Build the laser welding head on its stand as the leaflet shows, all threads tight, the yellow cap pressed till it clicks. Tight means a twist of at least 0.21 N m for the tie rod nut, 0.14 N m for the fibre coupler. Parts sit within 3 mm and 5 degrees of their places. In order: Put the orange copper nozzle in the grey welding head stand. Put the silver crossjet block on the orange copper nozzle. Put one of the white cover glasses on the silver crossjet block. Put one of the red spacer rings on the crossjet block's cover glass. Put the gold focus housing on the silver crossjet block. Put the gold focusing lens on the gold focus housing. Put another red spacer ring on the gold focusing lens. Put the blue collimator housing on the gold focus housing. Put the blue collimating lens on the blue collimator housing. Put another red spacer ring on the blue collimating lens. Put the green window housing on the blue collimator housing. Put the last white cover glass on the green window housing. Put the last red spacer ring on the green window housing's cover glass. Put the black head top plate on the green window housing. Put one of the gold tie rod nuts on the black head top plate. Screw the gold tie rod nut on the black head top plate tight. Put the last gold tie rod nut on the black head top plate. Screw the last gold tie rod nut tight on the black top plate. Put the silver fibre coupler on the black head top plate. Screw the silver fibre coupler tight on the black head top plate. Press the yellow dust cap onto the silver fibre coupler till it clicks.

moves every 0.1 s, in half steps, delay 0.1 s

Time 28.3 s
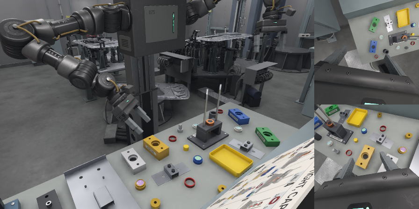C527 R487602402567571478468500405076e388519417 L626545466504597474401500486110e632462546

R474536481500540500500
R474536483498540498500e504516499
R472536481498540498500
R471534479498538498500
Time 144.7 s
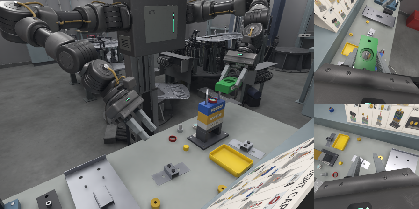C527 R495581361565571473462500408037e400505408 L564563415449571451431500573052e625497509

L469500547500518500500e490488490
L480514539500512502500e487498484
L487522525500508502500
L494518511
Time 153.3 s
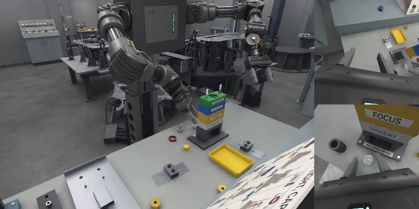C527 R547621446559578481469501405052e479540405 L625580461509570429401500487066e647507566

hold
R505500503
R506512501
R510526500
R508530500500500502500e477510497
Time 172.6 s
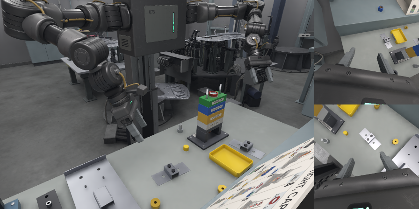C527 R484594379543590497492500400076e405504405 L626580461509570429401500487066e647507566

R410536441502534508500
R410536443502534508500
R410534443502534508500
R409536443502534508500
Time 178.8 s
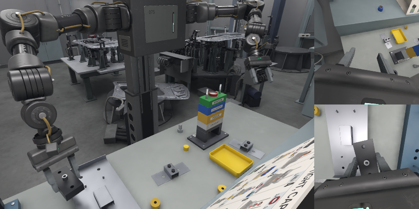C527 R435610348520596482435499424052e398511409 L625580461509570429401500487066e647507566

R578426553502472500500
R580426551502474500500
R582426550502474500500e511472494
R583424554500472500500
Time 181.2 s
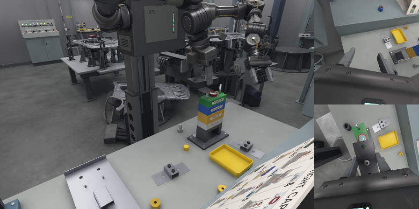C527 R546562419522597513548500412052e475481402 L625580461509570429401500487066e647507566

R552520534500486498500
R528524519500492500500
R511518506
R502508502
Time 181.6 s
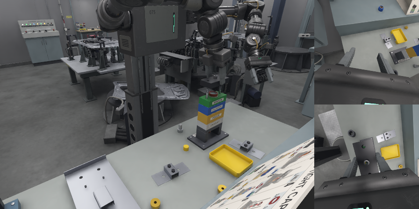C527 R558566427521597515558500418052e488484406 L626580461509570429401500487066e647507566

hold
hold
hold
R505504503500498500500
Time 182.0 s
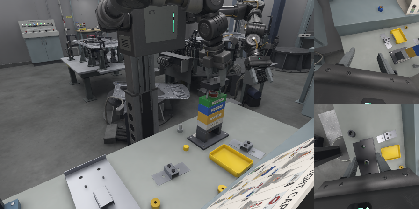C527 R558567427521597515558500418052e488484406 L625580461509570429401500487066e647507566

R503510504
R503512504
R502510502
R502510502
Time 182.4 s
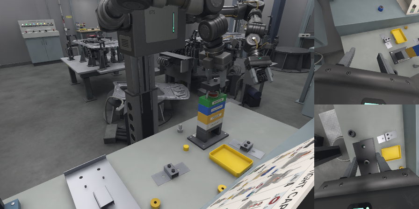C527 R558568427521597515558500419052e489485406 L625580461509570429401500487066e647507566

R500512502
R500514502500500500500
hold
hold
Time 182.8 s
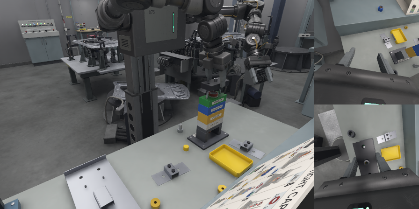C527 R558568427522596515558499419052e488486406 L625580461509570429401500487066e647507566

R502508502
R502504502
R502500502
R502496502
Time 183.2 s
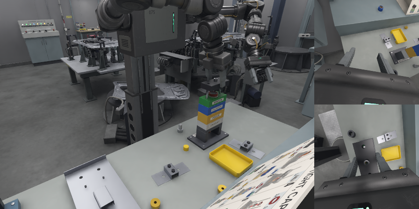C527 R558568427522596515558500419052e488486406 L625580461509570429401500487066e647507566

hold
hold
hold
hold
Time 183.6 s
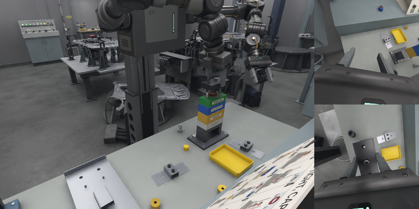C527 R558568427521597515558500419052e489485406 L625580461509570429401500487066e647507566

hold
hold
hold
R502500500
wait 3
R500504502
R500506500
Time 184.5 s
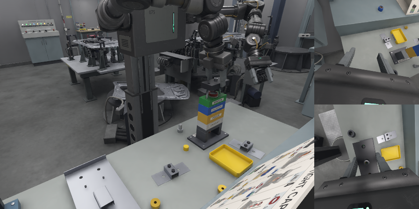C527 R558568427521596515558500419052e488485406 L626580461509570429401500487066e647507566

R500506500
R500504498
R502504498
R504502499
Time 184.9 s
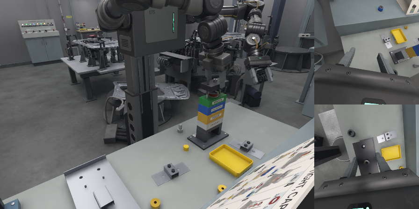C527 R558569427521597515558500419052e488486405 L625580461509570429401500487066e647507566

R506502501
hold
R505500503
hold
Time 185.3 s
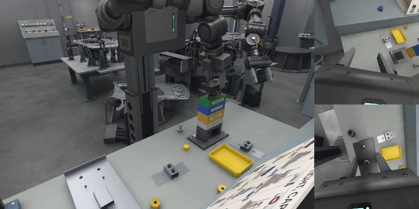C527 R558569427521597515558500419052e489486406 L625580461509570429401500487066e647507566

R501500504
hold
R498500502
R500500500
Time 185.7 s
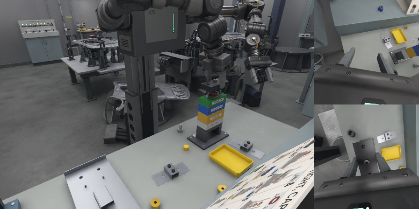C527 R558569427521596515558500419052e488486405 L626580461509570429401500487066e647507566

R502500498
hold
hold
R502502502
R503504504
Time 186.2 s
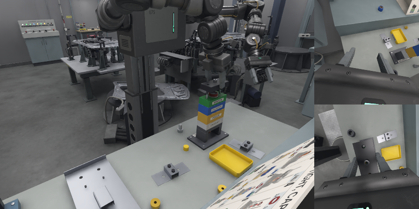C527 R558569427521596515558500419052e488486405 L626580461509570429401500487066e647507566

R503506504
hold
hold
hold
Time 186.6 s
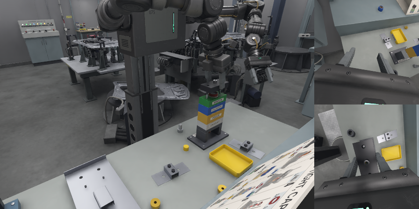C527 R558570427521596515558500419052e488487405 L626580461509570429401500487066e647507566

R500508502499500496500
R498516502499500494500
R498522502499500494500
R500524502500500498500
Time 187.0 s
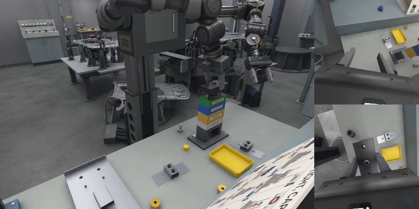C527 R558572427524596515558498419052e487488404 L626580461509570429401500487066e647507566

R500522502500500502500
R500516502499500504500
R500508502
R500504502
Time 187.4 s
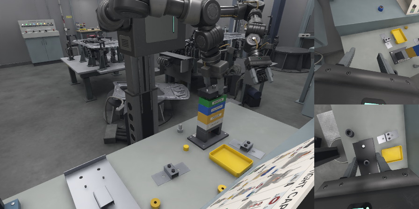C527 R558576427524596515558498419052e487491404 L626580461509570429401500487066e647507566

hold
hold
R500508502500500502500
R502514502501500504500
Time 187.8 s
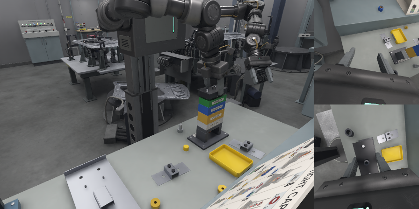C527 R558576427523596514558498419052e488491404 L626580461509570429401500487066e647507566

R504514501501500504500
R506510501
hold
hold
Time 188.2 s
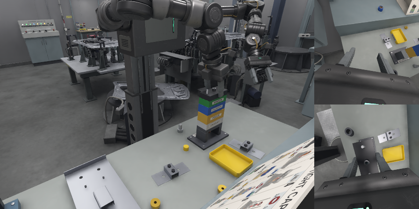C527 R558578427521597515558500419052e489492404 L625580461509570429401500487066e647507566

hold
R504508501500500500514
hold
hold
hold
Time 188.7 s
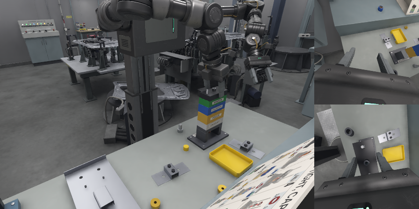C527 R558579427521596515559500419066e490493405 L625580461509570429401500487066e647507566

hold
hold
R497480496500502500500
R498458488500504500484
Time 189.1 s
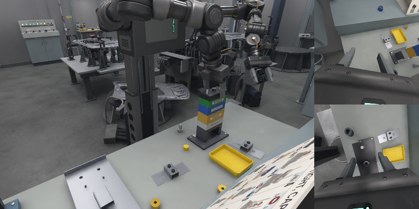C527 R558579427521596515558500419066e490493404 L625580461509570429401500487066e647507566

R507446476502512498500
R519450463503520495500
R527464452503530493500
R530480441505538493500
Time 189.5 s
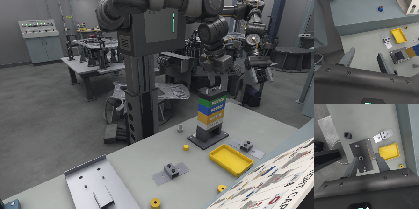C527 R561567419527595513546500411050e486487404 L625580461509570429401500487066e647507566

R523502434504542491500
R514520430502542489500
R506534431502544489500
R500542433502544489500
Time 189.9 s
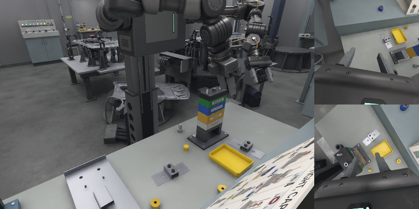C527 R564569407535593508521500402050e483491402 L626580461509570429401500487066e647507566

R496552433500544488500
R492560432498542488500e446550478
R486568433498544488500e445550481
R484574432498544488500e447560482
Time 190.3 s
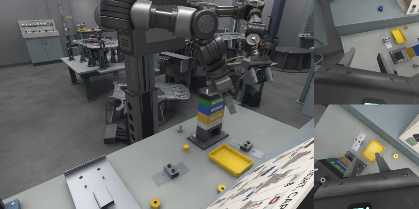C527 R562580392543590495489500401050e477500399 L625580461509570429401500487066e647507566

R480578433496542489500
R482578432496542489500
R480580433494544491500
R480578433494544491500
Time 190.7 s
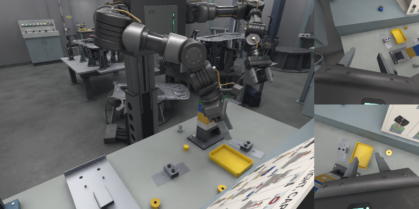C527 R558596377546586480459501409050e472513397 L625580461509570429401500487066e647507566

R480578433492544491500
R480576433492542491500
R481572437492540491500
R480570441492538491500
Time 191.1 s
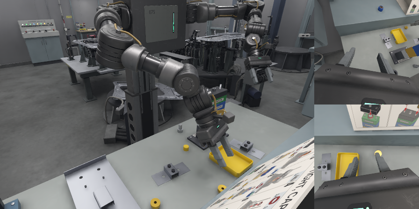C527 R554612362542582462433500426050e471525398 L625580461509570429401500487066e647507566

R484554454492530493500
R490536469493522497500
R497518484496512499500
hold
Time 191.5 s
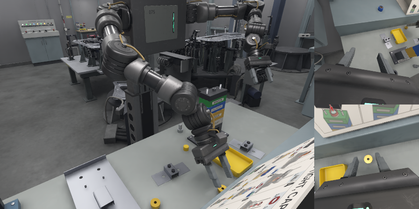C527 R550622353536579451419500441050e474535401 L625580461509570429401500487066e647507566

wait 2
R502502502
hold
R502504502
R506516499
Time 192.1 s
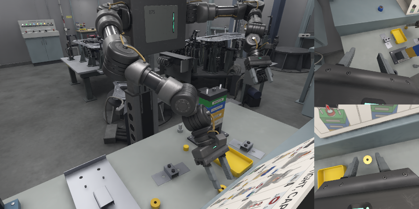C527 R550622353536579450419500442050e474536402 L625580461509570429401500487066e647507566

R507530496
R507536496
R504534497
R502522502
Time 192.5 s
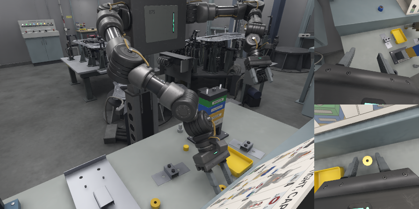C527 R552628352536579450419500442050e477539404 L625580461509570429401500487066e647507566

R500512502
hold
hold
hold
R500502502500500500469
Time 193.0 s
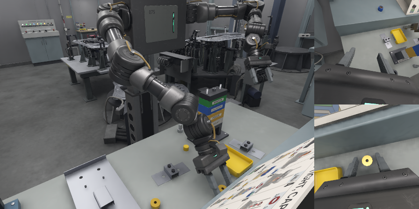C527 R552630352536579450419500441050e478541405 L625580461509570429401500487066e647507566

hold
hold
hold
hold
hold
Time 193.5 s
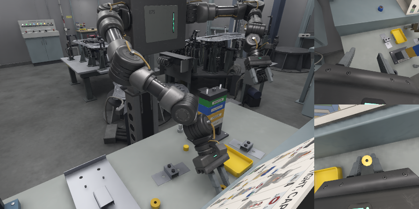C527 R551630352536579450419500441027e478541405 L625580461509570429401500487066e647507566

R502500502
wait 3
R501480504500498500500
R498460509500496500500
R497452517500488500500
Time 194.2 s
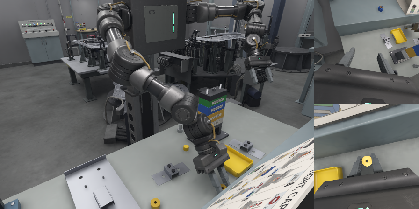C527 R552629352536579450419500441027e477540404 L626580461509570429401500487066e647507566

R497460527500480500500
R497470525500480500500e453470479
R498480519500484500500
R500492512
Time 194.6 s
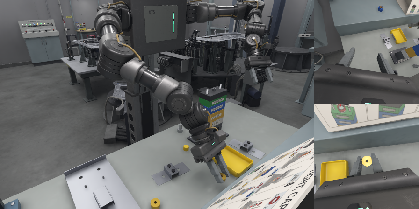C527 R550620356542579454426500432027e470533400 L625580461509570429401500487066e647507566

hold
R503502504
hold
R501498504500498500500
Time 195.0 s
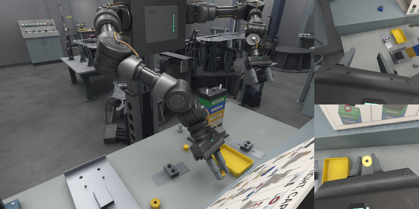C527 R550619357543579456429500430027e469532399 L626580461509570429401500487066e647507566

R501484516500494500500
R499466533500488500500
R496442550500478500500
R495426564500472500500
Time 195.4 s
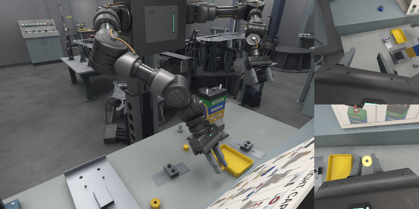C527 R550612363547578460435500424027e464527397 L626580461509570429401500487066e647507566

R491414575500468502500
R492412579502466502500
R494412579502466500500
R494416579500466500500e444440495
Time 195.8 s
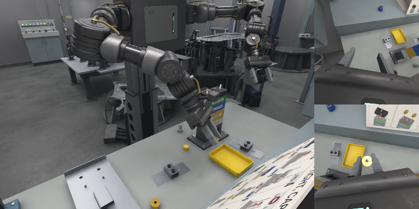C527 R548596377554579470452500412027e456518395 L625580461509570429401500487066e647507566

R492416581500464502500e446444497
R493414585502464502500e447450501
R496414587502464502500e451454502
R502418587500464500500e462450504
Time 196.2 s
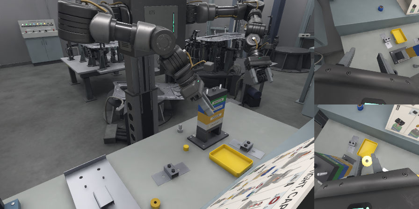C527 R546578393560579485475500403027e449506394 L625580461509570429401500487066e647507566

R510432588500464500500
R516452589500468502500
R527470580502472502500
R532488573502476502500
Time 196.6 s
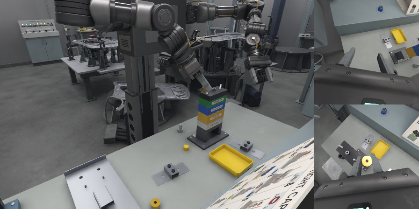C527 R547565411562579499499499400027e450496395 L625580461509570429401500487066e647507566

R526504554500484500500
R515516534500490500500
R507514515
R503508504
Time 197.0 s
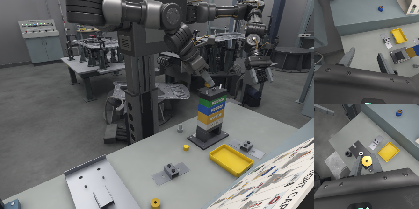C527 R551566421561579506510500400027e456496395 L626580461509570429401500487066e647507566

R500504502
hold
hold
hold
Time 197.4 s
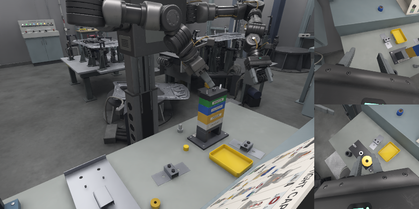C527 R551566421561579506510500400027e457497395 L625580461509570429401500487066e647507566

R502502502
hold
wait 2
R502506502
R500510500
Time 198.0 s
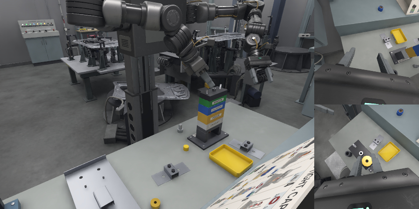C527 R551566421561579506510500400027e457497395 L625580461509570429401500487066e647507566

R500512500
R502512500
R502510500
R502508502
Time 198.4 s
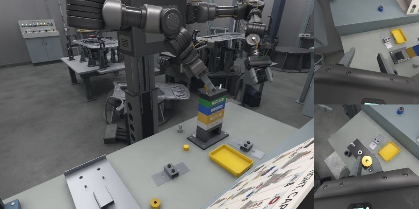C527 R551568420561579506510500400027e456499395 L625580461509570429401500487066e647507566

R502506502
hold
hold
hold
R500508502
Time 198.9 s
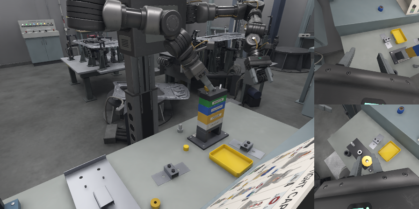C527 R551569420561579506510500400027e456499395 L625580461509570429401500487066e647507566

R500512502
R502512502
R502510502500500500515
R502506502500500500511
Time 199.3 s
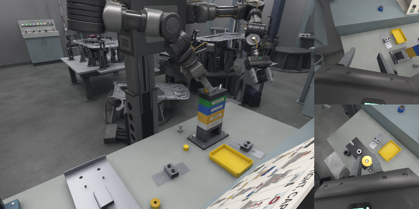C527 R551571420561579506510500401028e456501395 L625580461509570429401500487066e647507566

hold
hold
R502502502
hold
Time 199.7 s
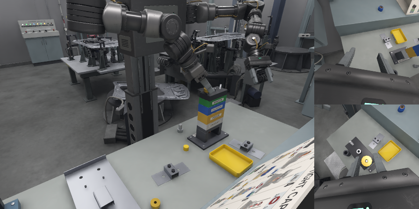C527 R551571420561579506510500400038e456501395 L625580461509570429401500487066e647507566

R503498504
R501484504
R501468504498498502500
R501470504497486507500
R501484506497474513500e491468504
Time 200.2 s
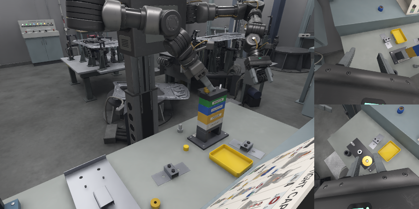C527 R551568420561579506510500401038e456499395 L625580461509570429401500487066e647507566

R501496506495456524500
R499504506492442530500
R497506505485432534500
R495504503479424535500
